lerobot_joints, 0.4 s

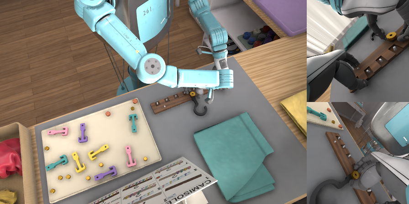R joints 68 8 -79 52 91 -103 -132, 433 -93 31, 0 0 -100, -100 5 0, 34, tips 15 22 124, 24 71 125, 6 71 125. L joints 28 13 -41 96 15 -68 16, 487 43 17, 0 0 -100, -88 47 0, 50, tips 16 -15 124, 21 -79 125, 5 -79 126. Torso joints 320. Base. Camera 651 -587 880, -34 35 -87, 77 63 -5
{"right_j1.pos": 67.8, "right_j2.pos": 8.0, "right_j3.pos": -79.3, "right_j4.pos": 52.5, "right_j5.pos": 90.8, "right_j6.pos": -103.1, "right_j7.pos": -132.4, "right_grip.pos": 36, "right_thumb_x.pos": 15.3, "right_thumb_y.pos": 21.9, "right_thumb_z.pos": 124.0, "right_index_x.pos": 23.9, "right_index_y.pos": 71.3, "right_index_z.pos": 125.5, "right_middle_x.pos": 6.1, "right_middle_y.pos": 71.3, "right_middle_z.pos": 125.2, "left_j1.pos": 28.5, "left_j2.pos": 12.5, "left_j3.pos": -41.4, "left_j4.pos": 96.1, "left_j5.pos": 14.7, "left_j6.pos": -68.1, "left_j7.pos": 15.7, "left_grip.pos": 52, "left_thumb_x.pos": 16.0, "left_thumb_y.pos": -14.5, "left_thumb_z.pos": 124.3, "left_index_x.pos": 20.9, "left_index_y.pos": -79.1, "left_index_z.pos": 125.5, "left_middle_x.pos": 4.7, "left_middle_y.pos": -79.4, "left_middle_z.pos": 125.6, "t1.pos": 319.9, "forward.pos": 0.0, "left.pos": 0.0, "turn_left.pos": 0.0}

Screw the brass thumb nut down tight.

{"right_j1.pos": 67.8, "right_j2.pos": 8.0, "right_j3.pos": -79.3, "right_j4.pos": 52.5, "right_j5.pos": 90.7, "right_j6.pos": -103.1, "right_j7.pos": -132.2, "right_grip.pos": 25, "right_thumb_x.pos": 15.3, "right_thumb_y.pos": 25.9, "right_thumb_z.pos": 124.0, "right_index_x.pos": 24.0, "right_index_y.pos": 64.9, "right_index_z.pos": 125.5, "right_middle_x.pos": 6.1, "right_middle_y.pos": 65.3, "right_middle_z.pos": 125.3, "left_j1.pos": 28.5, "left_j2.pos": 12.5, "left_j3.pos": -41.4, "left_j4.pos": 96.0, "left_j5.pos": 14.7, "left_j6.pos": -68.1, "left_j7.pos": 15.7, "left_grip.pos": 37, "left_thumb_x.pos": 18.3, "left_thumb_y.pos": -49.6, "left_thumb_z.pos": 115.3, "left_index_x.pos": 20.3, "left_index_y.pos": -55.3, "left_index_z.pos": 120.5, "left_middle_x.pos": 4.8, "left_middle_y.pos": -67.6, "left_middle_z.pos": 123.3, "t1.pos": 319.9, "forward.pos": 0.0, "left.pos": 0.0, "turn_left.pos": 0.0}
